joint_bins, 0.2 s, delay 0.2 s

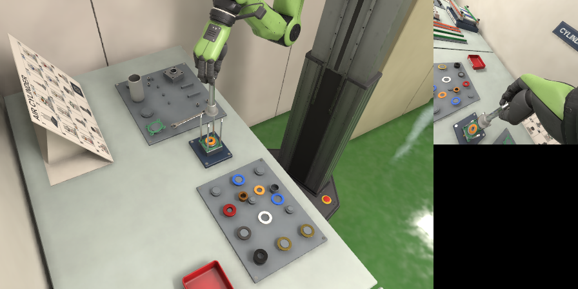R joints 9 -8 128 -101 -16, 468 -106 296, 2 -2 -100, 97 24 1, 7, tips 15 35 124, 24 58 125, 7 56 125, -10 43 55. Torso joints 945. Base. Camera 974 396 881, -47 -44 -77, -71 70 3

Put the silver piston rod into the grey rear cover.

130 128 129 126 128 0 128 128 128 128 128 128 128 128 128 128 128 128 117 128 128 128
